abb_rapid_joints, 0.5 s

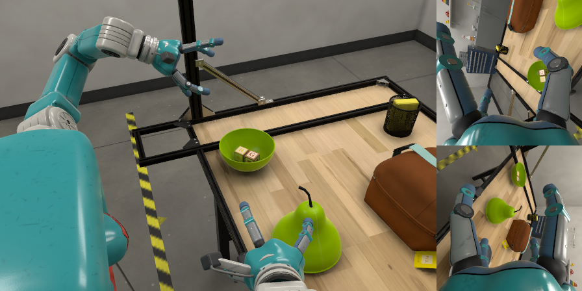R joints 46 36 1 133 87 -93 64, 386 -126 274, 25 81 -53, 91 -2 41, 126, tips 0 -73 123, 72 0 123, 0 72 123, -72 0 123. L joints 32 90 16 142 -104 74 -58, 416 308 359, 87 -20 -45, -37 -87 -32, 101, tips 0 58 124, 96 0 108, 0 -57 124, -96 0 108. Torso joints 330. Camera 225 -462 780, 20 75 -63, 95 -30 -5
T_ROB_R: MoveAbsJ [46.1,35.7,1.2,133.1,86.8,-92.7,63.9], vmax, fine, tool0;
T_ROB_R: g_MoveTo 126.1;
T_ROB_R: Set_thumb [0.0,-72.5,123.2];
T_ROB_R: Set_index [72.4,0.0,123.3];
T_ROB_R: Set_middle [0.0,72.4,123.3];
T_ROB_R: Set_ring [-72.4,0.0,123.3];
T_ROB_L: MoveAbsJ [31.9,90.0,16.4,142.1,-104.1,73.8,-57.8], vmax, fine, tool0;
T_ROB_L: g_MoveTo 101.5;
T_ROB_L: Set_thumb [0.0,57.5,123.6];
T_ROB_L: Set_index [96.1,0.0,108.4];
T_ROB_L: Set_middle [0.0,-57.3,123.5];
T_ROB_L: Set_ring [-96.1,0.0,108.4];
Set_torso [329.9];

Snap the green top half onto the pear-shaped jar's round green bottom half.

T_ROB_R: MoveAbsJ [46.1,35.7,1.2,133.1,86.9,-92.7,63.9], vmax, fine, tool0;
T_ROB_L: MoveAbsJ [61.8,84.7,-16.9,142.2,-108.4,79.5,-46.7], vmax, fine, tool0;
T_ROB_L: g_MoveTo 93.7;
T_ROB_L: Set_thumb [0.0,54.8,123.4];
T_ROB_L: Set_index [97.1,0.0,108.5];
T_ROB_L: Set_middle [0.0,-53.9,123.5];
T_ROB_L: Set_ring [-97.1,0.0,108.5];
